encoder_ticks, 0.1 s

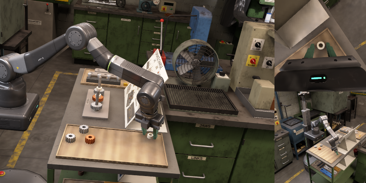R joints 23 65 37 20 76 -86, 729 -266 27, 18 29 -94, 85 -53 0, 41. Torso joints 480. Base. Camera 540 -1416 737, 9 91 -41, 99 -3 13
2307,2785,2469,2281,2908,1073,41,480,0,0,2048

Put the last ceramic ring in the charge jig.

2308,2784,2469,2281,2909,1073,19,480,0,0,2048
